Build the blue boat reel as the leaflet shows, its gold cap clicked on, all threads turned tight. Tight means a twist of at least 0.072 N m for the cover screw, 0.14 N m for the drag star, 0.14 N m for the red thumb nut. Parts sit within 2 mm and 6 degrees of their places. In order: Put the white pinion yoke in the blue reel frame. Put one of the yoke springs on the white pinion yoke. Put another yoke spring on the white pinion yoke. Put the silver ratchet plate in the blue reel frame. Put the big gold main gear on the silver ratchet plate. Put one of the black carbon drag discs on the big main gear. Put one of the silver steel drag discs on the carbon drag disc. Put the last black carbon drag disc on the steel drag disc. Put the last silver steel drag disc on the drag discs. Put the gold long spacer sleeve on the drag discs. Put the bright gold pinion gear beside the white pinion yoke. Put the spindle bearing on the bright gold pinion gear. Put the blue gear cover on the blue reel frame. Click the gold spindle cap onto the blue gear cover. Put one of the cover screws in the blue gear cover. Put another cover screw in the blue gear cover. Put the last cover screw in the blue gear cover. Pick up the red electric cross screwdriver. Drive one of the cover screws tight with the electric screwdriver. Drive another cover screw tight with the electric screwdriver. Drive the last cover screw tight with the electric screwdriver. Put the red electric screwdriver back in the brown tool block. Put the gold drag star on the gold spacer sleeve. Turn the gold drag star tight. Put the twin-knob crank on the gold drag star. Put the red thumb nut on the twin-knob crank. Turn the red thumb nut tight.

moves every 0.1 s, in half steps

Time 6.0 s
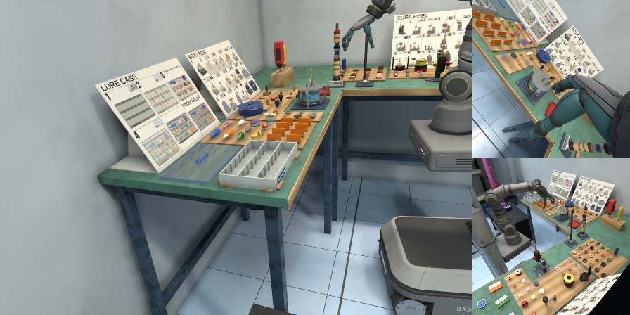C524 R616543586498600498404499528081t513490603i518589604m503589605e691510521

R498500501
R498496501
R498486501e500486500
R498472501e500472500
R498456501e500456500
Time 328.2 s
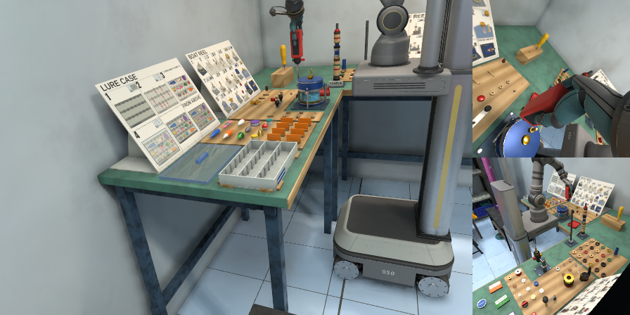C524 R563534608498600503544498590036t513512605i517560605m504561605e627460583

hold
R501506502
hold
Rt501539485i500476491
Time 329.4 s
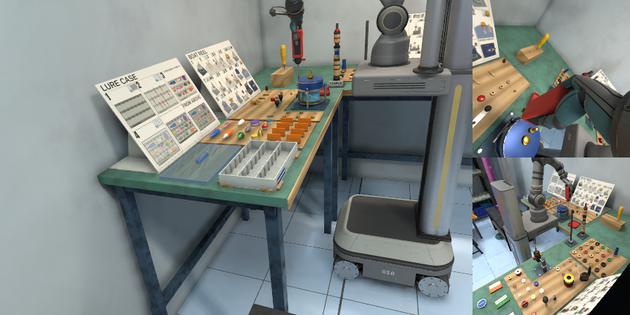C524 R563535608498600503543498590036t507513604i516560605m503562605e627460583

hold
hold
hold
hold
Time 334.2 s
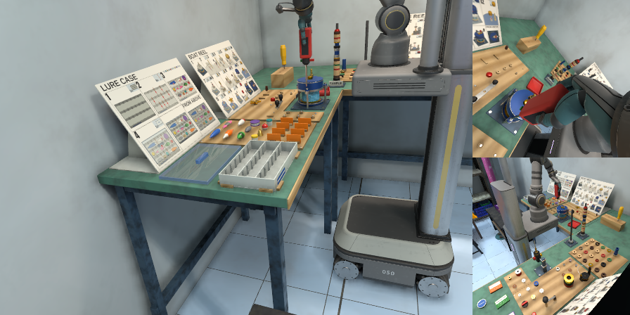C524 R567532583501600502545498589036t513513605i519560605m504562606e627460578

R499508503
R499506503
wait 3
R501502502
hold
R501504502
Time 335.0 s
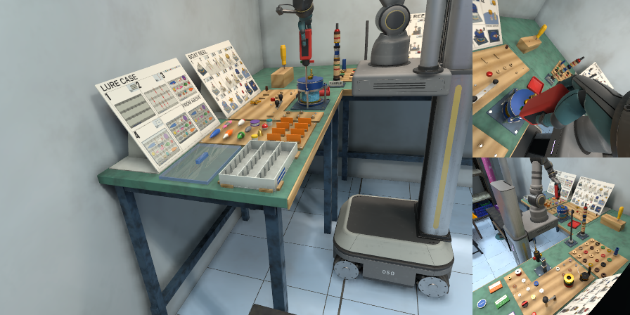C524 R567533583500600502545498589036t513513605i519560605m504562606e627460579

hold
R498504501
hold
R498504501
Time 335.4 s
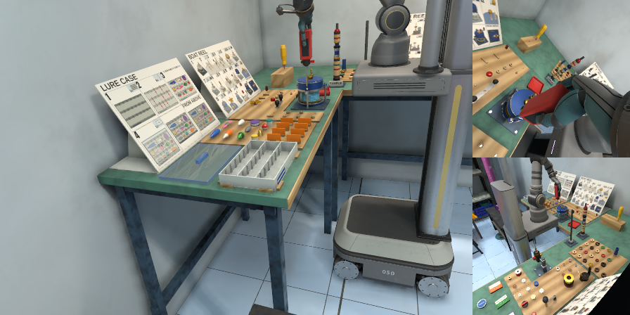C524 R567533583500600502545498589036t513513605i519560605m504562605e626460579

hold
Rt503539486m500487496
hold
R499506503
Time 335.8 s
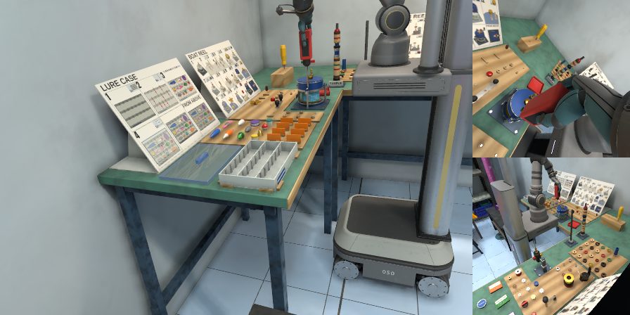C524 R567533582500600502545498589036t512513604i519560605m505562605e626460579

hold
R499504503
hold
hold
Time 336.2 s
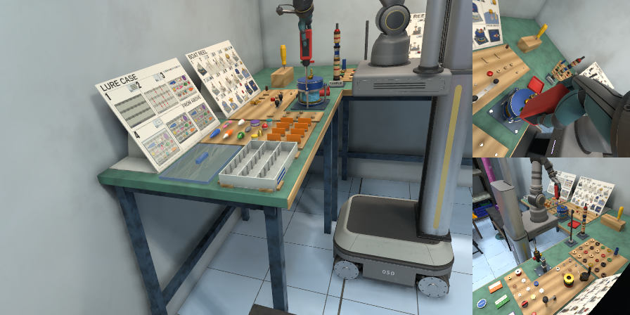C524 R567533582500600501545499589036t510513604i519560605m505562606e627460579

hold
hold
Rt507538486m499485495
R501506502
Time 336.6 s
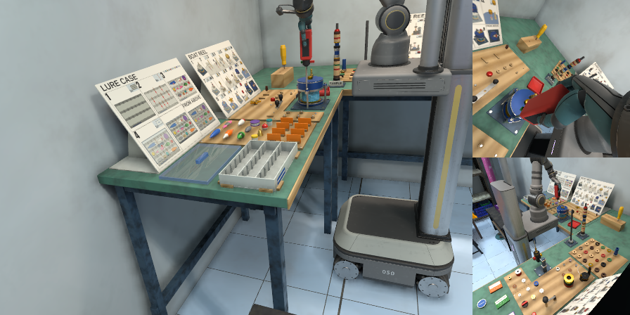C524 R567533583500600502545498589036t511513604i519560605m505562606e626460579

hold
hold
R498504501
hold
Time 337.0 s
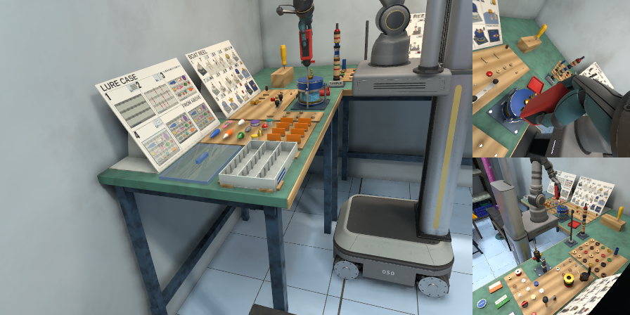C524 R567533582500600502545498589036t513513604i519560605m504562605e627460579

hold
R499504503
hold
hold
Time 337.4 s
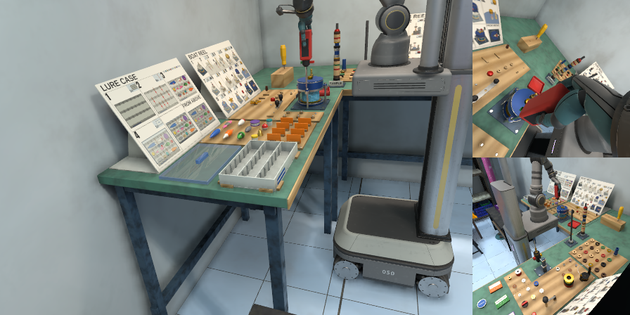C524 R567533582500600501545499589036t513513604i519560605m504562605e627460579

hold
R499506503
hold
hold
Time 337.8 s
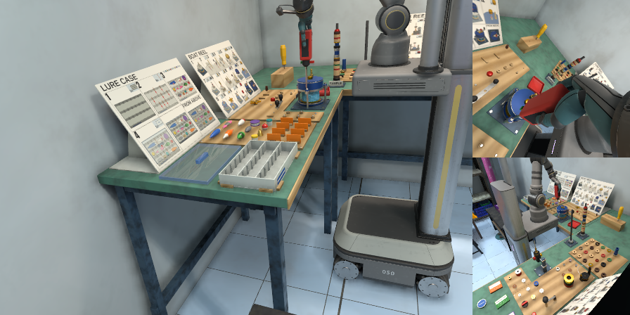C524 R567533583500600502545498589036t513513604i519560605m504562605e626460579

hold
hold
hold
hold
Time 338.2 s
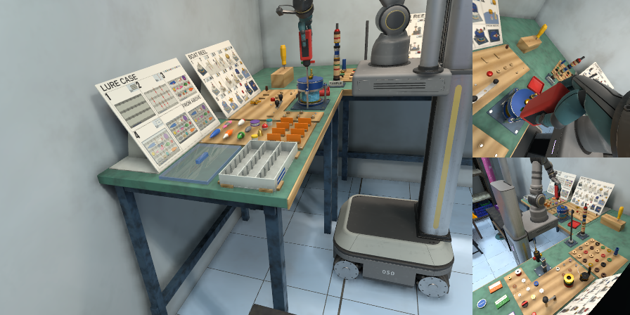C524 R567533582500600502545498589036t513513604i519560605m504562605e626460579

hold
hold
Rt503539486m501486496
hold
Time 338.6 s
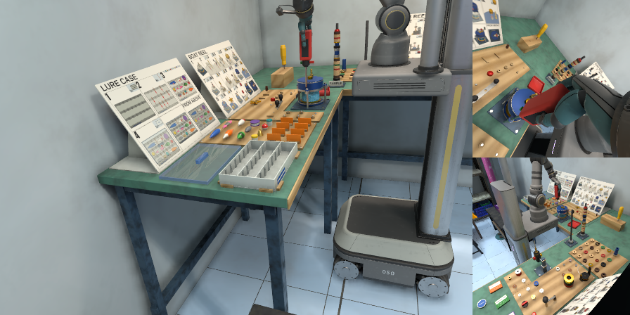C524 R567533582500600501545499589036t513513604i519560605m504562605e626460579

hold
hold
hold
hold
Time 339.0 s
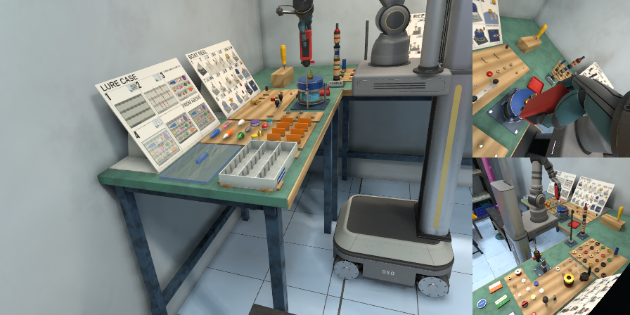C524 R567534583500600502545498589036t511513604i519560605m505562606e626460579

hold
hold
hold
R501506502t506538486i498476491
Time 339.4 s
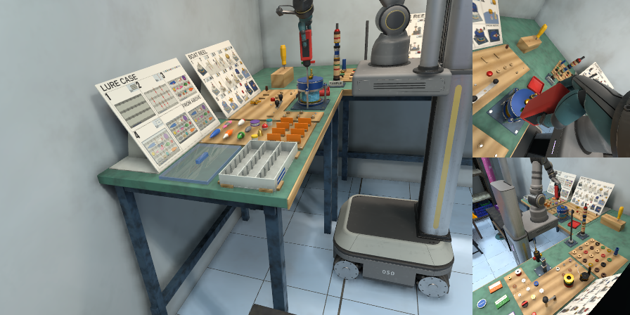C524 R567534582500600502545498589036t511513604i519560605m505562606e626460579

hold
hold
R499504503
hold
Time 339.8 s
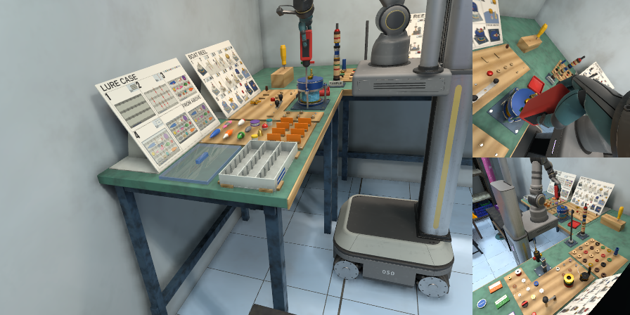C524 R567534582500600501545499589036t511513604i519560605m505562606e626460579

Rt507538486m499486495
hold
hold
hold
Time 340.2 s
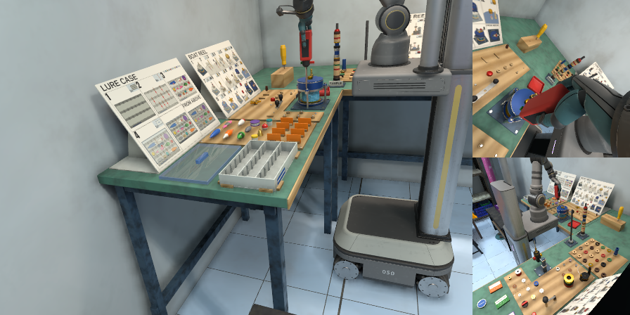C524 R567534583500600502545498589036t513513604i519560605m505562605e626460579

hold
R499506503
hold
hold
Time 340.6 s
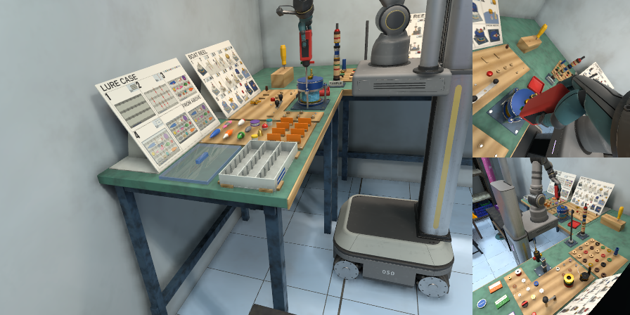C524 R567534583500600502545498589036t513513604i519560605m505562605e626460579

hold
hold
hold
R500504500
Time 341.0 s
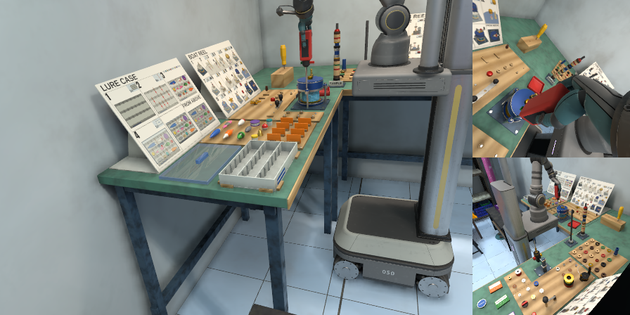C524 R567534583500600502545498589036t513513604i519560605m505562605e626460579

hold
hold
hold
hold
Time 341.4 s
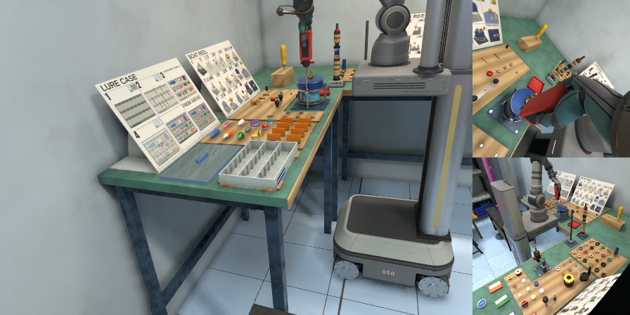C524 R567534582500600502545498589036t513513604i519560605m505562605e626460579

hold
R499506503
hold
R499504503
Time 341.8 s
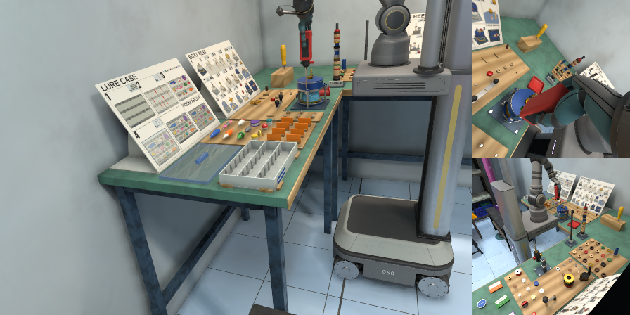C524 R567534582500600502545498589036t513513604i519560605m505562605e626460579

hold
hold
hold
Rt503539486m500487496
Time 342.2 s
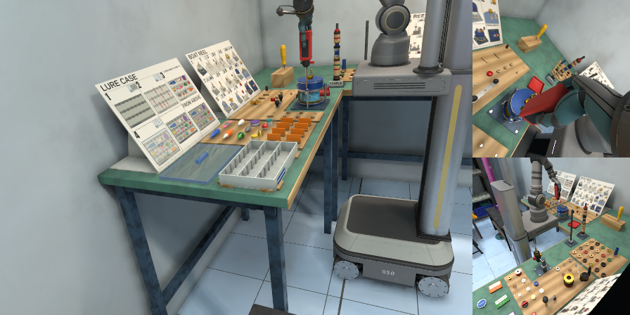C524 R567534582500600502545498589036t513513604i519560605m505562605e626460579

hold
R499506503
hold
hold
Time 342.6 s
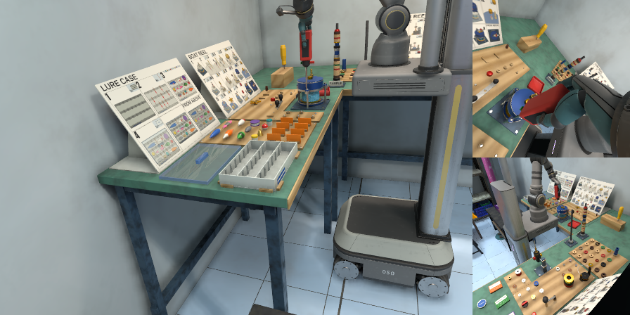C524 R567534583500600502545498589036t512513604i519560605m505562605e626460579

hold
hold
hold
R498504501
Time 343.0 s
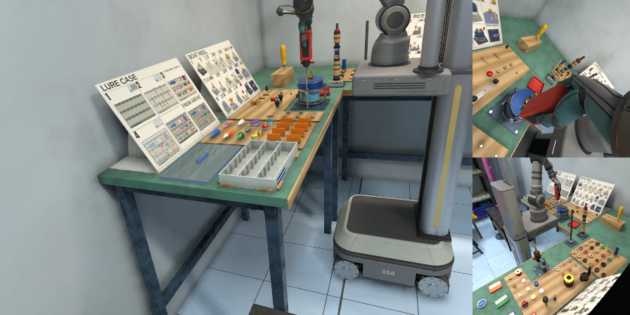C524 R567534583500600502545498589036t512513604i519560605m505562605e626460579

hold
hold
hold
hold
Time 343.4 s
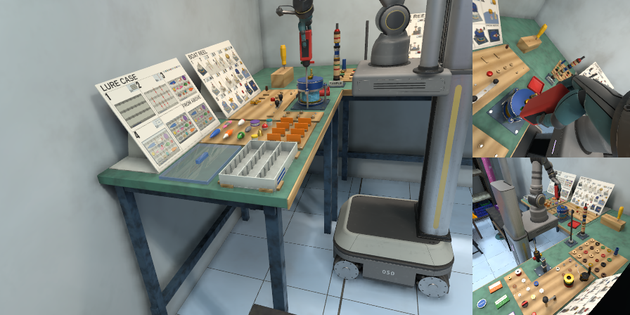C524 R567534583500600502545498589036t512513604i519560605m505562605e626460579

hold
R501506502
hold
hold
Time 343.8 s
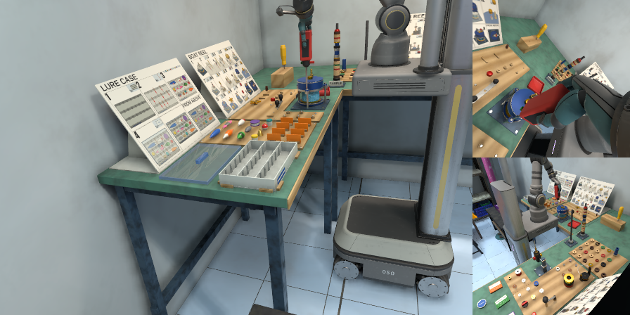C524 R567534582500600502545498589036t512513604i519560605m505562605e626460579

hold
hold
hold
hold
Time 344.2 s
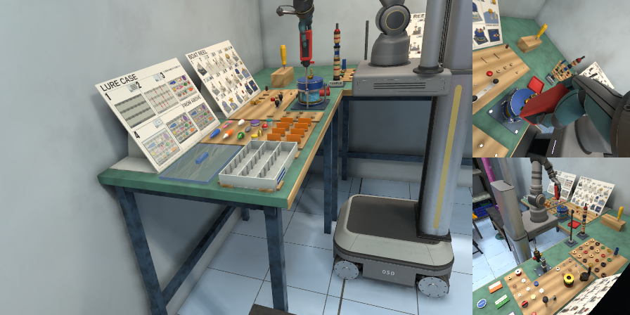C524 R567534582500600502545498589036t512513604i519560605m505562605e626460579

R498504501
hold
hold
hold
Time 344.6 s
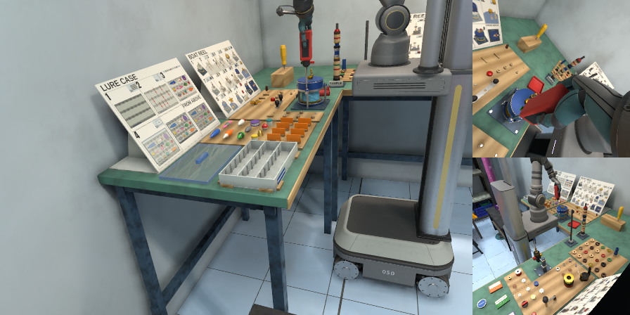C524 R567534582500600502545498589036t512513604i519560605m505562605e626460579

hold
R499506503
hold
hold
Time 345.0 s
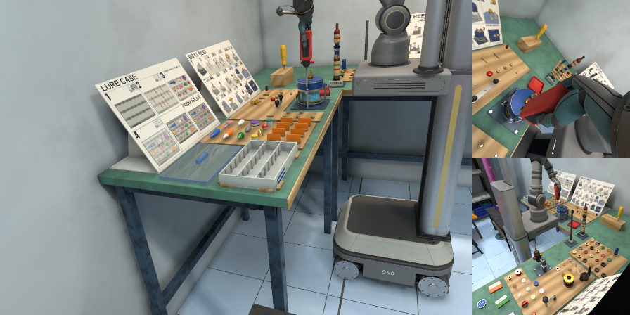C524 R567534582500600502545498589036t512513604i519560605m505562605e626460579

R499504503
hold
hold
hold
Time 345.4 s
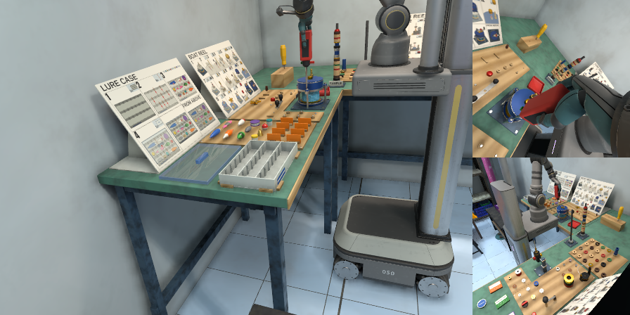C524 R567534583500600502545498589036t512513604i519560605m505562605e626460579

hold
hold
hold
hold
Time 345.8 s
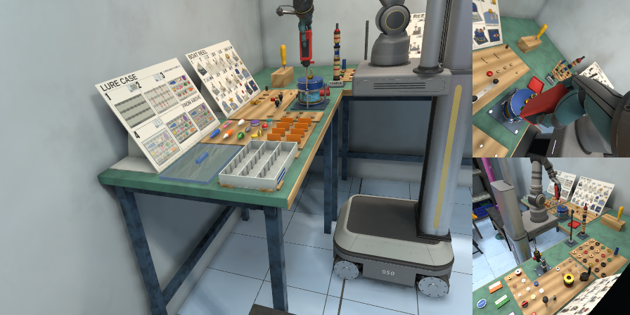C524 R567534583500600502545498589036t512513604i519560605m505562605e626460579

R498506501
hold
hold
hold
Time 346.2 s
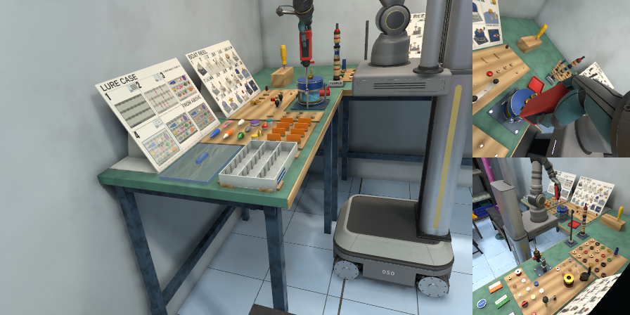C524 R567534583500600502545498589036t512513604i519560605m505562605e626460579

R502488503
R502474503497500499500
R502472503
hold
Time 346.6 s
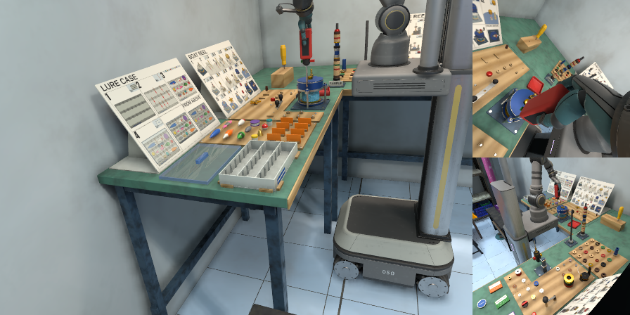C524 R567532583500600501545499589036t512513604i519560605m505562606e628460578

hold
hold
hold
R498504501502498499500
R498508501
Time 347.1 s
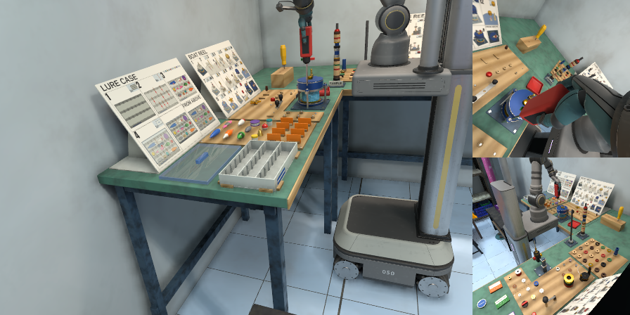C524 R567531583501600501545499589036t512513604i519560605m505562606e628460578

R498512501
R498510501t506539485m500487496
R500508500
R500506500
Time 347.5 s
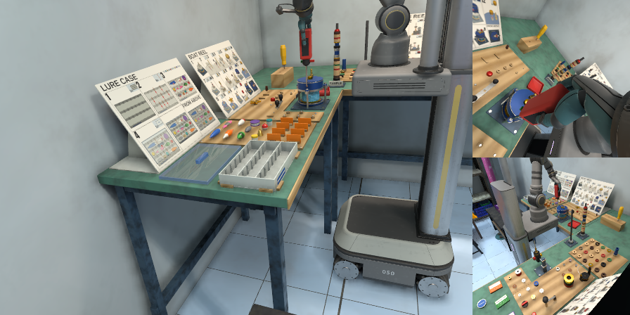C524 R567533582501600502544498590036t513513604i519560605m505562606e627460578

R501504502
hold
R499500503
hold
hold
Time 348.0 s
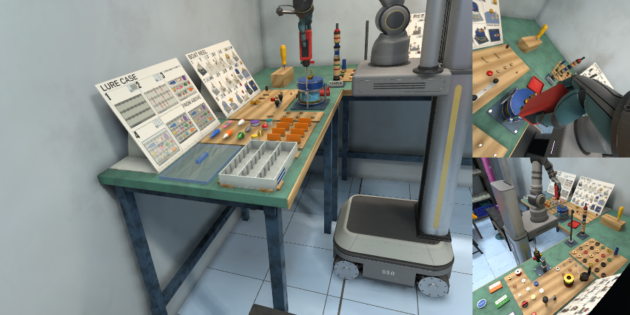C524 R567533582501600502544498590036t514513604i519560605m505562606e626460578

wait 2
R501500502t503538486i498475491
R501504502
R501506502
R501508502
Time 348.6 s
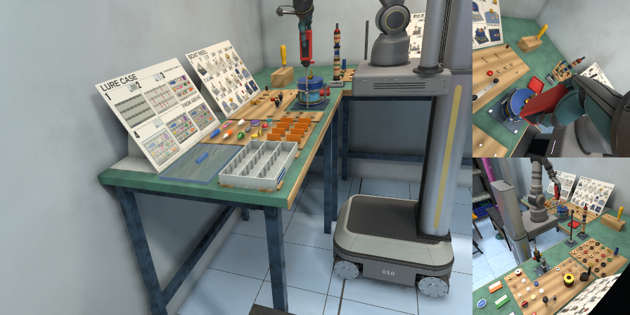C524 R567534582501600502544498590036t513513604i517561605m505562606e626460579

hold
hold
R499506503
hold
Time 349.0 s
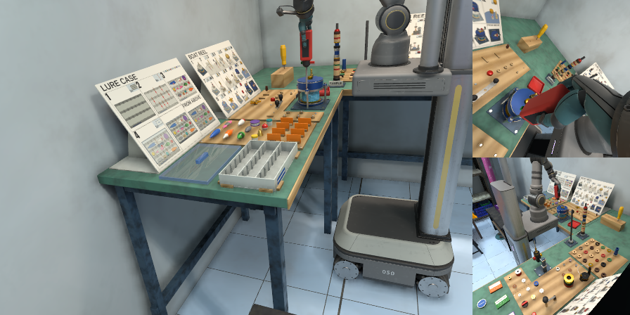C524 R567534582501600502544498590036t512513604i517561605m505562606e626460578

R499504503
hold
hold
hold
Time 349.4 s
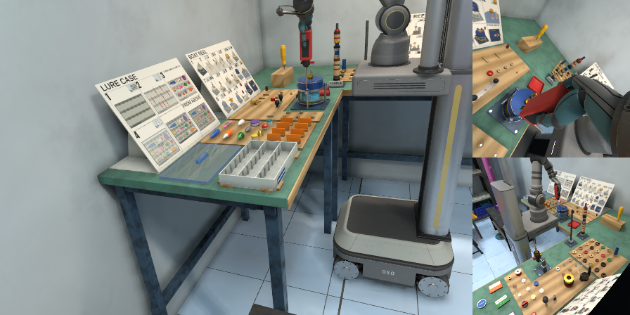C524 R567534582501600502544498590036t512513604i517561605m505562606e626460578

R498506501
hold
hold
R499504503
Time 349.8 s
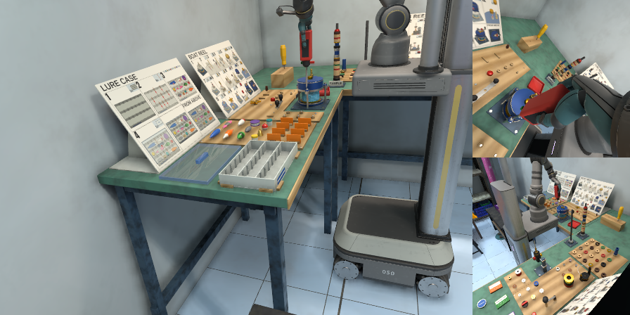C524 R567534582501600502544498590036t512513604i517561605m505562605e626460579

hold
hold
R501506502
Rt503538486i500476492
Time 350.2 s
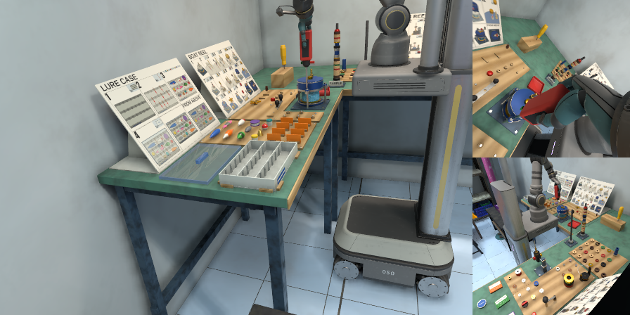C524 R567534583501600502544498590036t512513604i517561605m505562606e626460579

hold
R498504501
hold
hold
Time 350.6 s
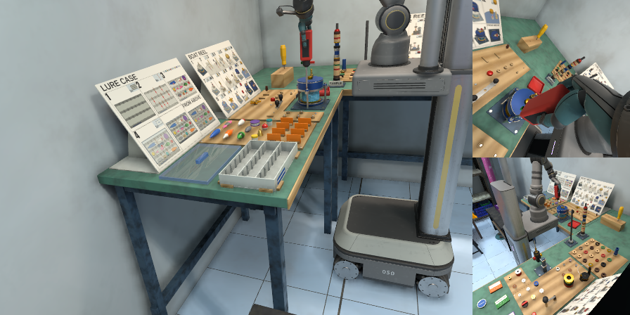C524 R567534582501600502544498590036t511513604i517561605m505562606e626460579

R499506503
hold
hold
hold
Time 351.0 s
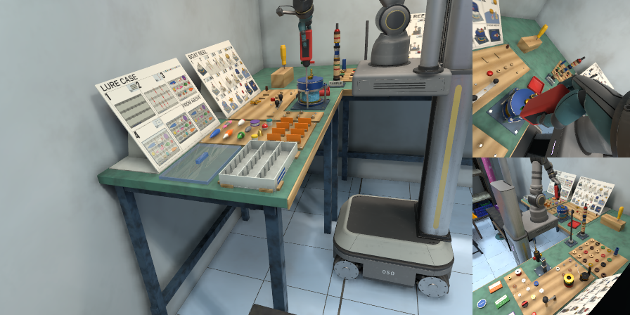C524 R567534583501600502544498590036t511513604i517561605m505562606e626460579

R500504500
hold
hold
R499506503
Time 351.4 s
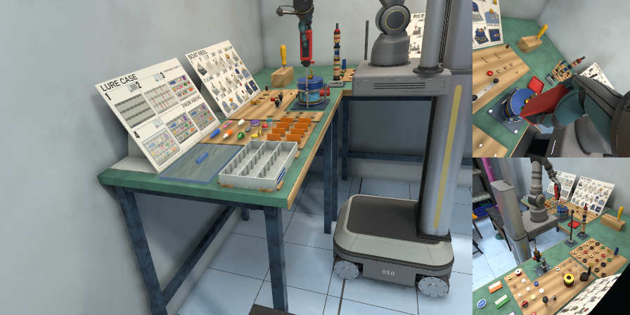C524 R567534582501600502544498590036t511513604i517561605m505562606e626460578

R499506503
hold
hold
hold
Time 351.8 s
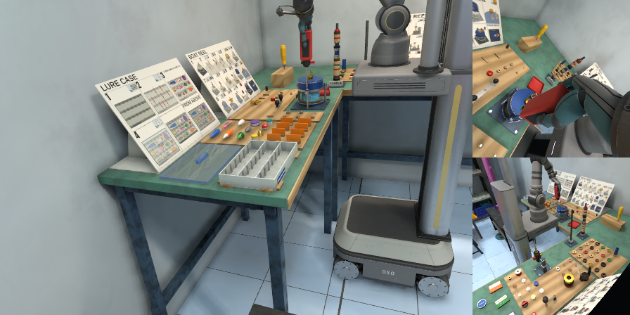C524 R567534582501600502544498590036t511513604i517561605m505562606e626460578

hold
hold
hold
R498504501
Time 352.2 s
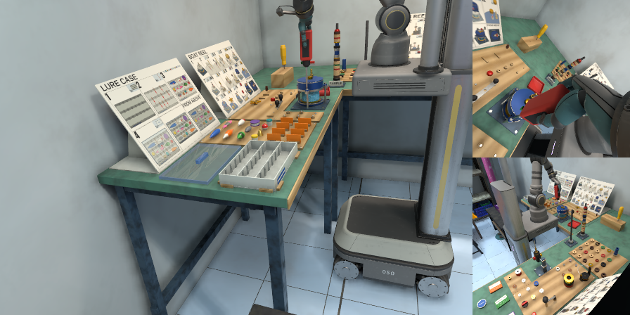C524 R567534582501600502544498590036t511513604i517561605m505562606e626460579

hold
hold
R501506502
hold
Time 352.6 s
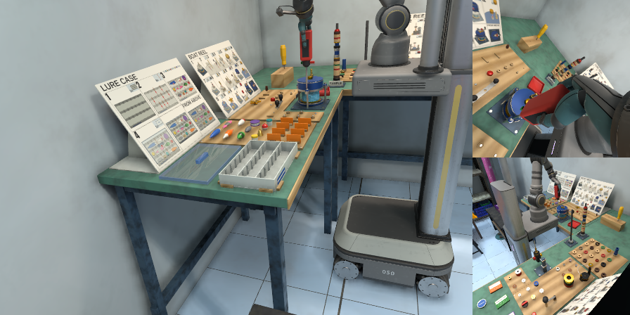C524 R567534582501600502544498590036t511513604i517561605m505562606e626460579

hold
hold
R499504503
hold
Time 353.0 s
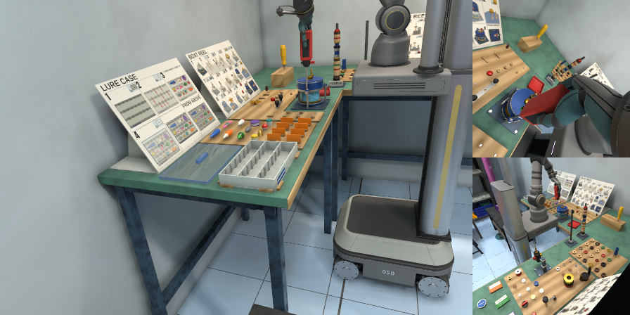C524 R567534582501600502544498590036t511513604i517561605m505562606e626460578

hold
hold
hold
hold
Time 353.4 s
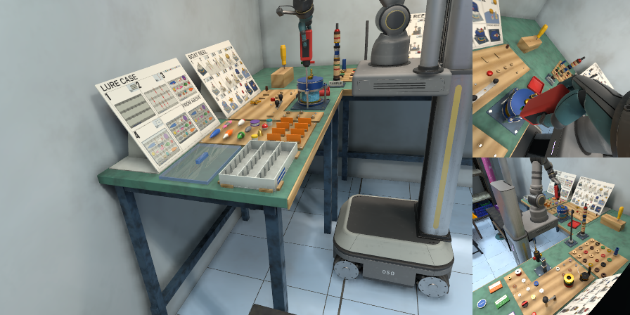C524 R567534583501600502544498590036t511513604i517561605m505562606e626460578

R498506501
hold
hold
hold
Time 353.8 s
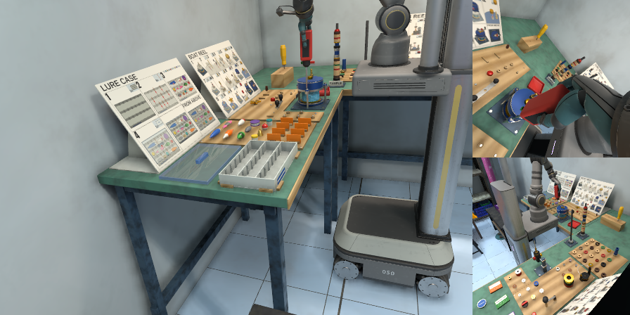C524 R567534582501600502544498590036t511513604i517561605m505562606e626460579

hold
hold
hold
R501504502
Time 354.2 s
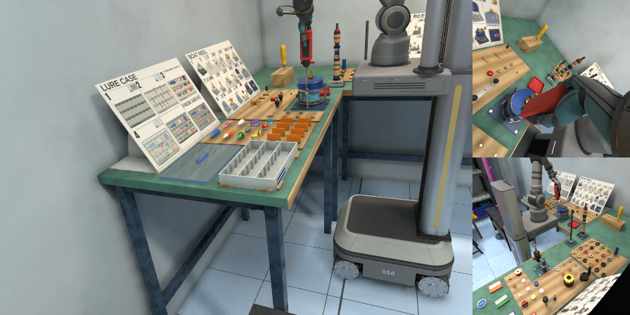C524 R567534582501600502544498590036t511513604i517561605m505562606e626460579

hold
hold
hold
hold
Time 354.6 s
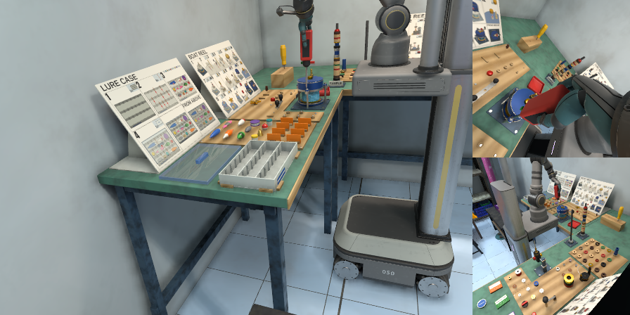C524 R567534582501600502544498590036t511513604i517561605m505562606e626460578

hold
hold
R498506501
hold
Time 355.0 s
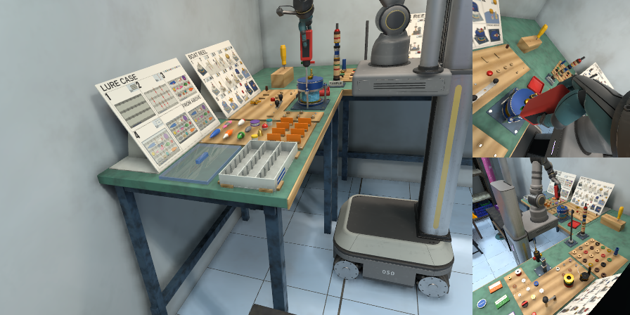C524 R567534582501600502544498590036t511513604i517561605m505562606e626460578

hold
hold
hold
hold
